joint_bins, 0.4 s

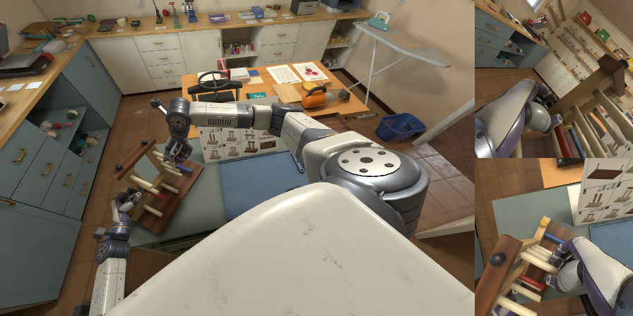R joints 58 33 -66 98 63 -80 129, 550 -49 1093, -5 75 -66, 37 -60 -71, 22, tips 15 29 124, 21 66 125, 3 66 126, -13 62 122, -27 64 110. L joints -1 17 -16 83 -49 17 149, 561 117 994, 40 -91 -11, -92 -40 -2, 16, tips 19 -33 124, 22 -64 127, 4 -64 126, -13 -63 122, -27 -59 108. Torso joints 909. Base. Camera 105 -43 1609, 45 -34 -82, -61 -79 0

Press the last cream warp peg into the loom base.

127 130 128 131 128 128 129 66 128 128 128 128 127 128 128 128 128 128 127 128 128 130 128 128 128 128 128 128 128 128 3 128 128 128 128 128 128 128 128 128 128 128 128 128 128 128 128 128 128 128
